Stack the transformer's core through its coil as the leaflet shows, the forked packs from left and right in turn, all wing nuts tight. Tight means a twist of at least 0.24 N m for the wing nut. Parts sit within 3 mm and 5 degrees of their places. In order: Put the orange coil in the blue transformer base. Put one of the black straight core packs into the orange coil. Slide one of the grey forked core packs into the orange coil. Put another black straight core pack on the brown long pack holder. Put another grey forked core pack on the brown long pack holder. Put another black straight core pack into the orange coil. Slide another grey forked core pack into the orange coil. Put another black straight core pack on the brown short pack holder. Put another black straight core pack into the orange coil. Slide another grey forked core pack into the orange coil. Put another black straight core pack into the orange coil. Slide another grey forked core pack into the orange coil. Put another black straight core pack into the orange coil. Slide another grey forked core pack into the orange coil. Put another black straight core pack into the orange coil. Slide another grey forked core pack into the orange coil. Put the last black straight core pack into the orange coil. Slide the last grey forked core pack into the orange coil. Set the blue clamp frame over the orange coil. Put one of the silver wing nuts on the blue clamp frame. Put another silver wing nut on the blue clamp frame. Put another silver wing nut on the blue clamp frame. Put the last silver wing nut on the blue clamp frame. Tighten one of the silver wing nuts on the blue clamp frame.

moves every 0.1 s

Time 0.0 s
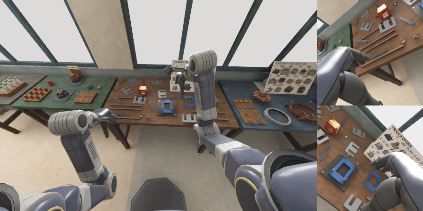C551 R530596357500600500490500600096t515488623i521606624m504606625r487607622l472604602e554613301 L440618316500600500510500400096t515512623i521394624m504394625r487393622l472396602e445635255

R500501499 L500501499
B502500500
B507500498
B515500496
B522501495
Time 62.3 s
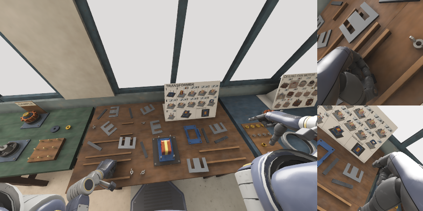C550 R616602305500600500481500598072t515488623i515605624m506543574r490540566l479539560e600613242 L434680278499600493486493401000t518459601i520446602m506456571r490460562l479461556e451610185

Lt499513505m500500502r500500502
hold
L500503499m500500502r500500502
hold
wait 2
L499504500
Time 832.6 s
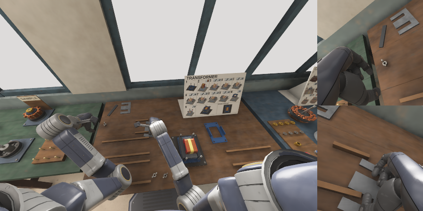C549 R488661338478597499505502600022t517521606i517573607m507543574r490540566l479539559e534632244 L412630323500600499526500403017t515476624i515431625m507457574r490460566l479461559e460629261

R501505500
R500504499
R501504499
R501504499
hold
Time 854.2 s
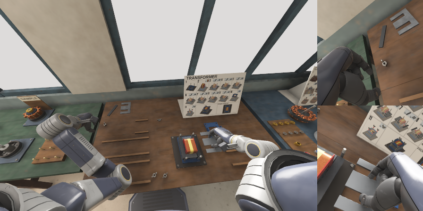C549 R574641308485599501492498600020t515523625i515570625m507545563r490543556l478542551e587611207 L411629323500600499526500403017t515476624i515431625m507457574r490460566l479461559e460629262

R495506496501500499500
R495505496500500499500
R495504497500500499500t500517496
R495504497
R495503498500500499500
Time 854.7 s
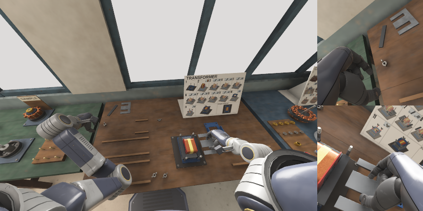C549 R571644307487599501492498600020t515523624i515570625m507545563r490543556l478542551e585610204 L411630323500600499526500403017t515476624i515431625m507457574r490460566l479461559e460629262

R495502498
R495502499
hold
hold
hold
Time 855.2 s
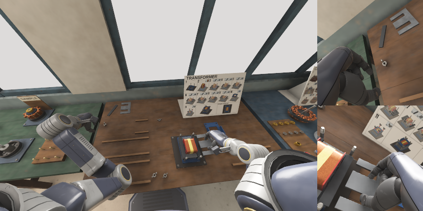C549 R570645307488599501492498600020t514523624i515570625m507545563r490543556l478542551e584611204 L411630323500600499526500403017t515476624i515431625m507457574r490460566l479461559e460629262

hold
R499500498
R498500498
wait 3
R499500499
R498500498501500501500
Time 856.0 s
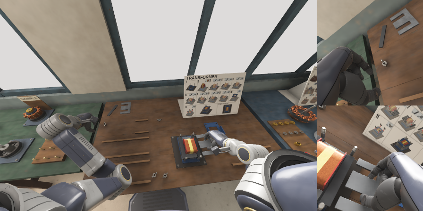C549 R569645306487599501492498600020t514523624i515570625m507545563r490543556l478542551e584611204 L411630323500600499526500403017t515476624i515431625m507457574r490460566l479461559e460629262

R496499498501500502500
R495499497500500502500
R495500497500500502500t502517496
R494500498
R494499498
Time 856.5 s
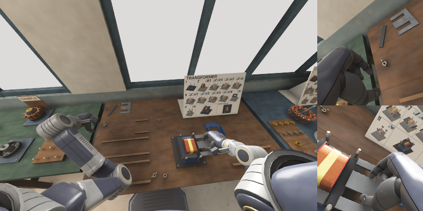C549 R566645306484599502492497600020t514523624i515570625m507545563r490543556l478542551e583610203 L411629323500600499526500403017t515476624i515431625m507457574r490460566l479461559e460629262

R494499498
R494500498
R494501499
R494501499
R494500499
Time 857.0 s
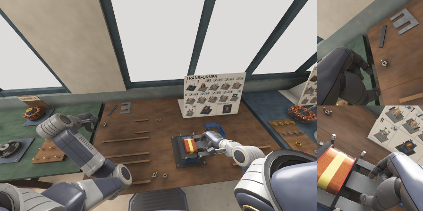C549 R563645305484599502492497600020t514523624i515570625m507545563r490543556l478542551e583610203 L411630323500600499526500403017t515476624i515431625m507457574r490460566l479461559e460629262

R494499499
R495499498
R494500498
R494500498
R494499498
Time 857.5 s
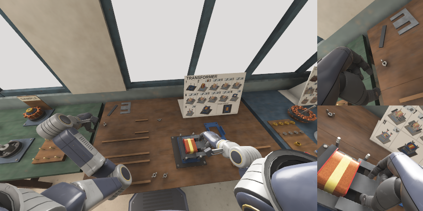C549 R560645305484599502492497600020t514523624i515570625m507545563r490543556l478542551e582611203 L411630323500600499526500403017t515476624i515431625m507457574r490460566l479461559e460629262

R494499498
R495500498
R495500498
R494500498
R494500498
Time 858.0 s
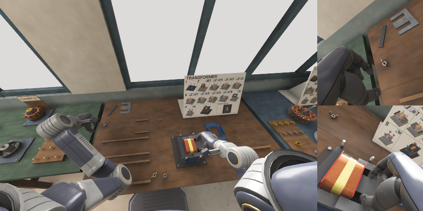C549 R557645305484599502492497600020t514523624i515570625m507545563r490543556l478542551e581611202 L411630323500600499526500403017t515476624i515431625m507457574r490460566l479461559e460629262

R494500498
R495500499
R495500499
R496500499
hold
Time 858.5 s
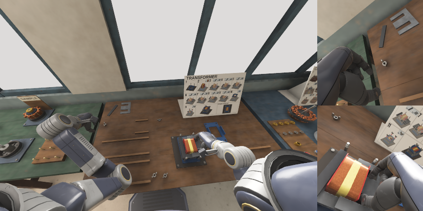C549 R555645305485599502492497600020t514523624i515570625m507545563r490543556l478542551e581612203 L411630323500600499526500403017t515476624i515431625m507457574r490460566l479461559e460629262

hold
Rt503517496
hold
hold
Rt501509498i501491498
Rt499500500i500500501
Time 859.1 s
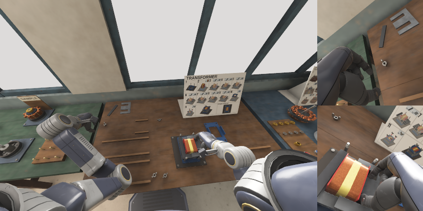C549 R555645305484599502492497600020t515523624i515570625m507545563r490543556l478542551e581612203 L411630323500600499526500403017t515476624i515431625m507457574r490460566l479461559e460629262

Rt500499500i500502500
Rt500498500i500503500
R500501499t500497500m500500501r500500501
Rm500499505r500498503l500499501
Rt500499500m500499506r500498506l501498505
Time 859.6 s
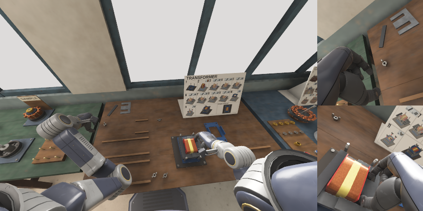C549 R555644305484599502492497600024t515520625i515574626m507544564r490542557l478541551e581612203 L411630323500600499526500403017t515476624i515431625m507457574r490460566l479461559e460629262

Rm500500506r500499504l500499504
Rm499500506r500500503l500499503
Rm499500505r500500502l500500502
Rm500500502
Rm500500502r500500502l500500502
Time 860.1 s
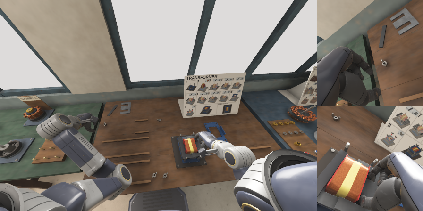C549 R555645305484599502492497600024t515520624i515574626m506544573r490541563l478540557e581612203 L411630323500600499526500403017t515476624i515431625m507457574r490460566l479461559e460629262

Rr500500502
Rr500500502l500500502
Rr500500502l501499502
R499499499
R499495499
R503494499499500501500
R508497500498498503500
